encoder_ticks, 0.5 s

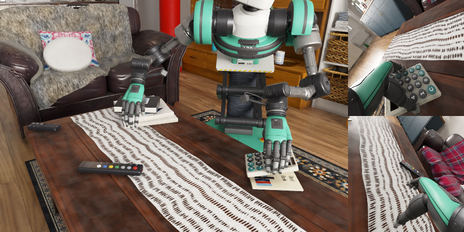R joints 2 49 25 119 50 -61 8, 520 -419 539, 0 0 -100, 100 0 0, 96, tips 15 -12 123, 21 106 124, 4 106 125, -13 107 122, -28 104 102. L joints 64 13 -39 85 7 -74 39, 702 62 512, 1 0 -100, -100 0 -1, 96, tips 16 17 121, 21 -104 125, 4 -105 125, -13 -105 122, -28 -96 106. Torso joints 7. Camera 1517 -83 990, -90 -17 -39, -19 98 -1
2068,2611,2331,3398,2612,1350,2140,96,15,-12,123,21,106,124,4,106,125,-13,107,122,-28,104,102,2778,2192,1599,3019,2132,1205,2491,96,16,17,121,21,-104,125,4,-105,125,-13,-105,122,-28,-96,106,7

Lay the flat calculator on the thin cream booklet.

2068,2611,2330,3397,2612,1350,2139,96,15,-12,123,21,106,124,4,106,125,-13,107,122,-28,104,102,2803,2194,1561,2926,2114,1253,2577,92,12,8,123,21,-97,126,5,-95,126,-11,-103,123,-28,-96,106,8
